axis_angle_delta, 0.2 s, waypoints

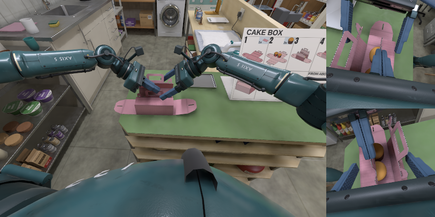R 514 96 982, -13 75 -65, 99 17 0, 104. L 490 122 986, 13 -76 -64, -98 -17 0, 0. Base. Head 12 49. Camera 105 16 1332, 64 13 -76, 20 -98 0

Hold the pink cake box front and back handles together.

right position: -0.5 -0.1 0.1; rotation: 0.31 -0.52 -0.80 0.2; gripper: 8.8
left position: 0.0 0.0 0.0; rotation: 0.79 -0.26 0.56 0.1; gripper: 0.0
base: 0.0 0.0 0.0
head: 0.1 0.0
